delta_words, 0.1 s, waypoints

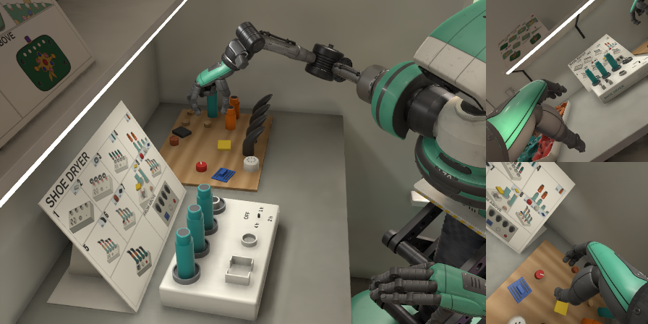R -83 611 1210, 0 100 -1, -100 0 3, 53, tips 15 13 124, 24 80 125, 6 81 125, -10 40 66, -22 39 59. L 259 614 542, -59 79 18, 75 62 -23, 96, tips 15 12 123, 21 -106 124, 4 -106 125, -13 -107 122, -28 -104 102. Base. Camera 806, 0 54 84, 100 -1 0

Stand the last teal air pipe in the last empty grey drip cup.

R left 9 down 9 away 110 tipaway 1 cw 8t500500500i500500500m500500500r500501500l500500500 L down 1 tipaway 0 B500500500
